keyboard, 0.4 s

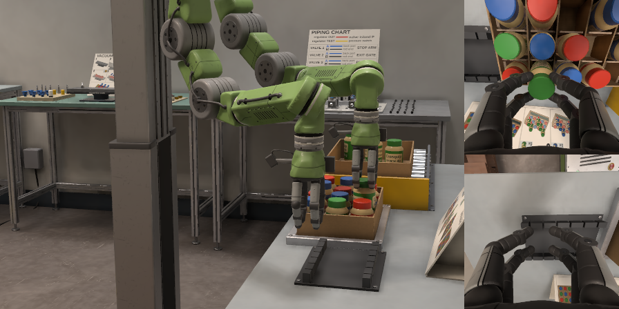R 154 412 1434, 0 100 -1, 26 1 97, 24, tips 19 -20 146, 18 20 146, -18 20 146, -18 -20 147. L 322 399 1718, 0 100 0, 27 0 96, 23, tips 19 19 146, 18 -20 146, -18 -18 146, -18 18 146. Base. Camera 474, 0 19 98, 100 1 0

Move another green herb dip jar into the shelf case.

L> f36 x15
